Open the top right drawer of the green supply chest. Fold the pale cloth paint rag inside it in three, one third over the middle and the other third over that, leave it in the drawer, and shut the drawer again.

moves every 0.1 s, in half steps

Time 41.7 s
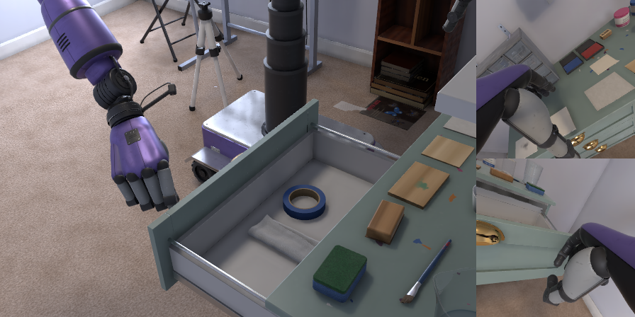C538 R447725490528593477521470407012t530555696i530610698m511576630r483570616l463569604e359590612 L650658569500600500424500565168t526519716i537318718m507317719r478316713l451319680e688606693

R522498479e522480426
R523498477e523480425
R524498479e526482422
R531498474e530480414
R539498465e538480401
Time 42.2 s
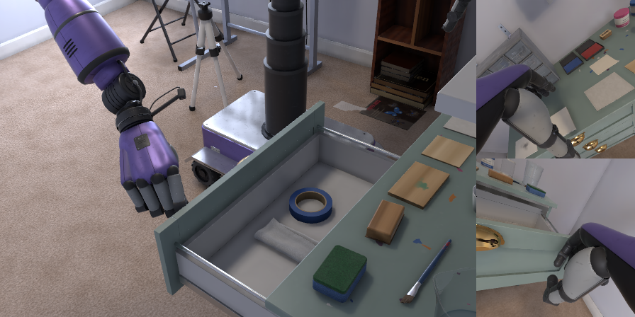C538 R454725484529593476520469407012t530555696i530609698m511576630r483570616l463569604e362590603 L650658569500600500424500565168t526519716i537318718m507317719r478316713l451319680e688606693

R550498457e545476388
R563496445e556480375
R575498436e564486369
R580498430e568492371
R582498430e573498374
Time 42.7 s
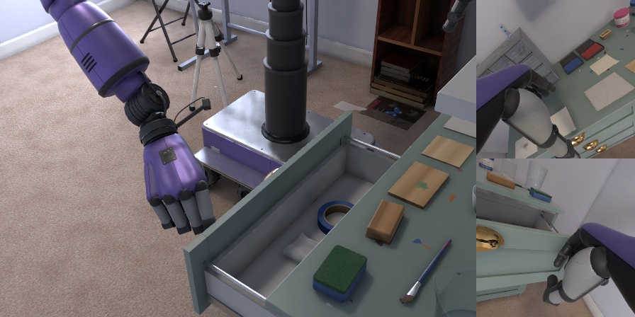C538 R472725468529593476520470407012t530555696i530609698m511576630r483570616l463569604e372589581 L650658569500600500424500565168t526519716i537318718m507317719r478316713l451319680e689606693

R582498430
R582498430
R582498430m499501500
R582498430
R582498433
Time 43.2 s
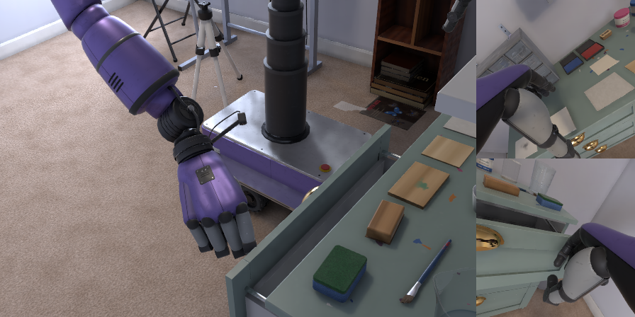C538 R494725450529593477521471407012t530555696i530609698m510576629r483570616l463569604e386592560 L650658569500600499424500565168t526519716i537318718m507317719r478316713l451319680e689606693

R581498434
R573498440
R563498450i501501500
R547498462m499500500
R537496472
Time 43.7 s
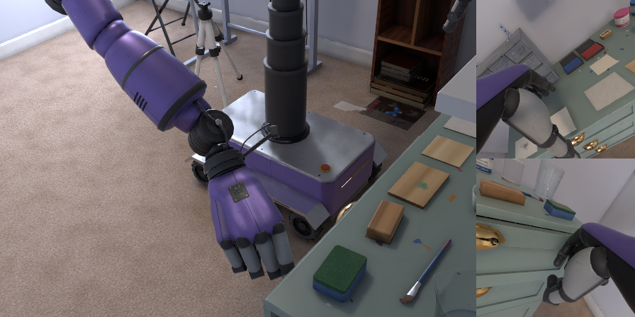C538 R510726436528593478521471407012t530555696i531610698m510576630r483570616l463569604e398600548 L650658569500600500424500565168t526519716i537318718m507317719r478316713l451319680e688606693

R524496479
R518496487m499500500
R510496490
R508496491i500499500
Rm499500501
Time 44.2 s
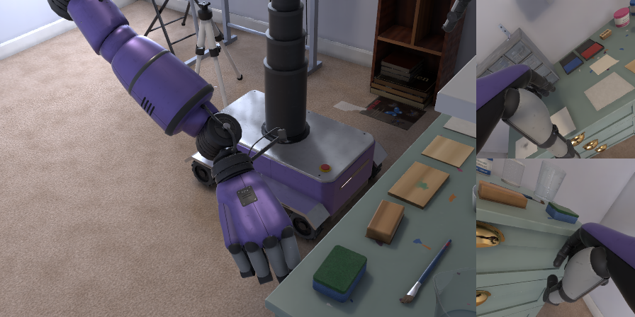C538 R513726434529593476520470407011t530555696i531608697m509576629r483570616l463569604e401602545 L650658569500600500424500565168t526519716i537318718m507317719r478316713l451319680e688606693

R506494495i500502501
hold
Ri500504501
R503494498t500498500i499506500m499501501
R488494511t499490501i497516501
R469492526t498487508i494524511
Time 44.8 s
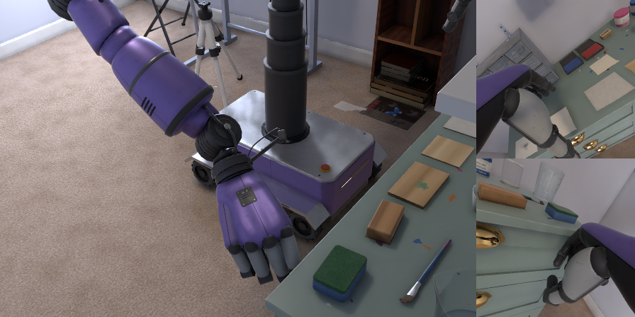C538 R513726434530592475519469407016t529552696i531612698m508576630r483570616l463569604e400602545 L650658568500600500424500565168t526519716i537318718m507317719r478316713l451319680e688605693

R443488541t494486511i493522511m499500500
R424488552t495488510i498508508
R415484550t497494504i503495501e459474541
R414476545t500496501i504492499
R416470538t500499498
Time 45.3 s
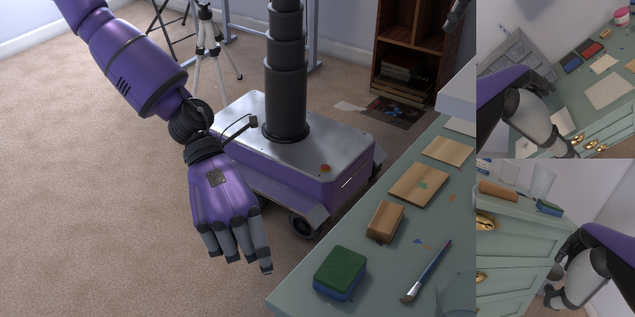C538 R495721446528593475520469407040t525536708i529628709m507576630r483570616l463569604e388593558 L650659569499600500424499565168t526519716i537318718m507317719r478316713l451319680e688606693

R421466532t501503498
R435472527i501498500m501500500
R452480516
R473492511
Ri498500500
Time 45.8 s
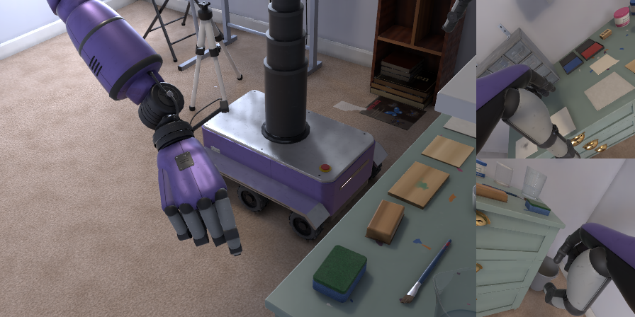C538 R482715451528593476521469407035t526539706i530625708m508576630r483570616l463569604e380587569 L650658569500600500424500565168t526519716i537318718m507317719r478316713l451319680e688606693

Rm501501500
R497498500500500500500i499500500
Ri499500500
R497498502i499500500
Ri498500500
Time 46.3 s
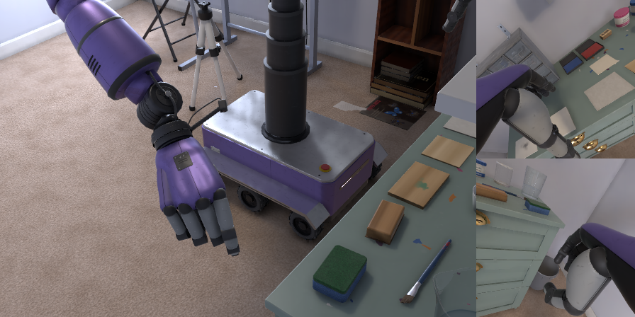C538 R481715451528593476521470407036t526539706i528625708m509576630r483570616l463569604e380586569 L650658569500600500424500565168t526519716i537318718m507317719r478316713l451319680e688606693

Rm501500501
hold
hold
Rm501500500
hold
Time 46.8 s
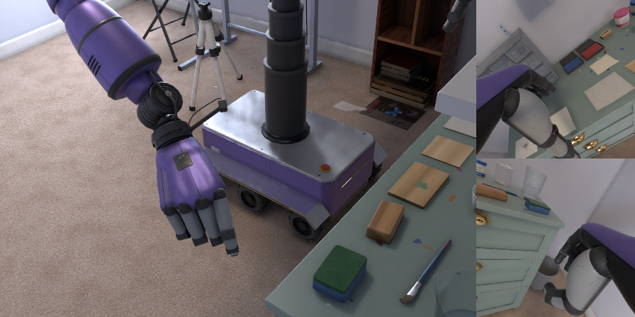C538 R481715451528593476521470407036t526539706i527626708m510576630r483570616l463569604e380586569 L650658569500600500424500565168t526519716i537318718m507317719r478316713l451319680e688606693

done
